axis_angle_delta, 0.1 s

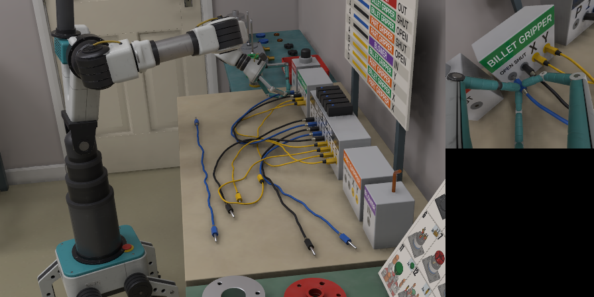R 763 -92 38, 65 -54 -54, -71 -16 -69, 8, tips 0 -6 163, 13 4 168, -11 4 167. Base. Camera -250 -1905 877, 33 83 -45, 91 -40 -6

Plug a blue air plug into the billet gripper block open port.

position: 0.0 0.0 0.0; rotation: -0.53 -0.85 -0.02 0.1; gripper: 0.0; thumb: 0.0 0.3 -0.1; index: -1.4 -0.5 -0.8; middle: 1.3 -0.5 -0.7
base: 0.0 0.0 0.0
